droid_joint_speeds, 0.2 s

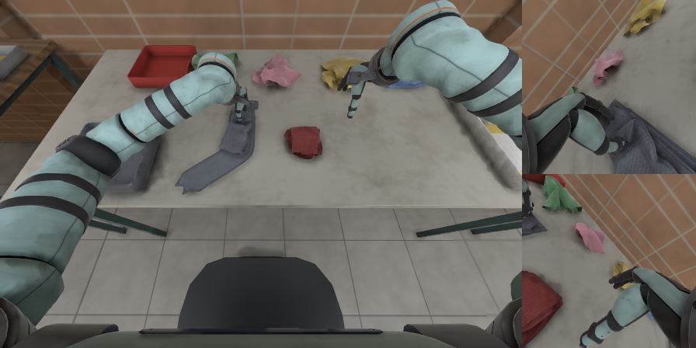R joints 73 68 -43 114 89 -101 89, 570 -220 130, 0 0 -100, 100 0 0, 81, tips 13 -10 103, 18 89 104, 3 90 105. L joints 73 36 -48 93 68 -97 81, 619 60 41, 0 0 -100, -98 17 0, 31, tips 12 -18 104, 18 -61 106, 3 -61 105. Torso joints 155. Base. Head 0 49. Camera 194 -1 446, 46 0 -89, 0 -100 0

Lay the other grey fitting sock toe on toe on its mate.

[0.00, 0.00, 0.00, 0.00, 0.00, 0.00, 0.00, 0.00, 0.000, 0.000, 0.000, 0.000, 0.000, 0.000, 0.000, 0.000, 0.000, 0.17, 0.06, 0.09, 0.06, 0.28, -0.24, 0.08, 0.62, 0.000, 0.000, 0.000, 0.000, 0.000, 0.000, 0.000, 0.000, 0.000, 0.000, 0.000, 0.000, 0.00, 0.00, 0.00]
